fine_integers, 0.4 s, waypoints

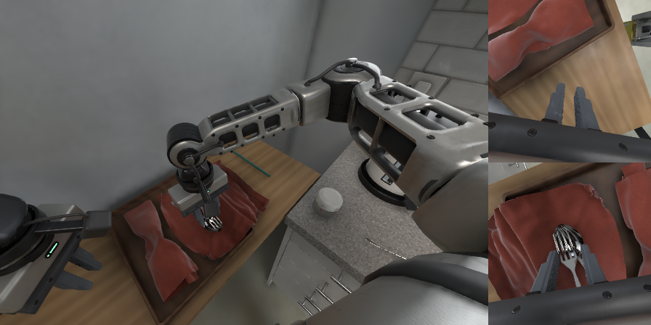R 354 -33 40, -7 -2 -100, -32 95 0, 33. L 281 172 113, 0 0 -100, -93 36 0, 16. Base. Head -22 45. Camera 116 -31 442, 66 -27 -71, -37 -93 0
35386,-3331,4030,4944,-30318,111,3280,28074,17194,11268,17712,-25929,-27,1568,0,0,0,-3844,7847

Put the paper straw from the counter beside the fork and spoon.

36322,-4591,7203,5025,-30327,115,3280,28065,17197,11274,17687,-26038,-10,1568,6,0,0,-3832,7847
